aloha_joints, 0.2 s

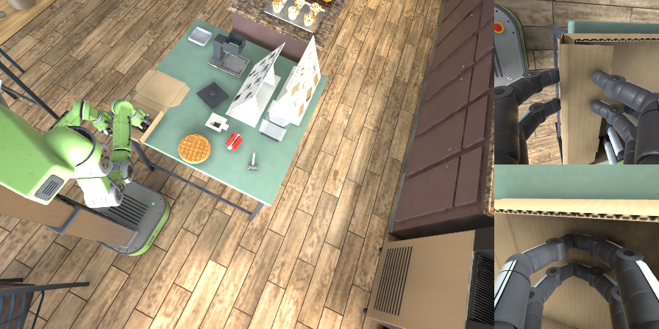R joints -32 -24 58 67 139 102 -1, 465 -4 774, 32 1 -95, -95 -1 -32, 0, tips 18 -7 146, 18 2 144, -18 2 143, -18 -7 146. L joints -26 -31 27 121 127 129 -22, 350 98 815, 28 -1 -96, 96 1 28, 29, tips 19 22 143, 18 -23 144, -18 -24 144, -18 24 143. Torso joints 676. Base. Camera -22 -723 2064, 38 7 -92, 43 -89 11
[-0.447, -0.541, 0.469, 2.119, 2.223, 2.243, -0.385, 0.23, 0.019, 0.022, 0.143, 0.018, -0.023, 0.144, -0.018, -0.024, 0.144, -0.018, 0.024, 0.143, -0.554, -0.416, 1.012, 1.164, 2.430, 1.781, -0.017, 0.00, 0.018, -0.007, 0.146, 0.018, 0.002, 0.144, -0.018, 0.002, 0.143, -0.018, -0.007, 0.146, 0.676, 0.000, 0.000, 0.000]

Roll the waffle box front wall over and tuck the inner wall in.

[-0.469, -0.537, 0.421, 2.129, 2.249, 2.152, -0.312, 0.00, 0.019, 0.005, 0.137, 0.018, 0.006, 0.132, -0.018, 0.006, 0.132, -0.018, -0.013, 0.129, -0.547, -0.394, 0.983, 1.130, 2.444, 1.766, -0.014, 0.00, 0.018, 0.019, 0.131, 0.018, -0.028, 0.123, -0.018, -0.029, 0.122, -0.018, 0.030, 0.121, 0.674, 0.000, 0.000, 0.000]
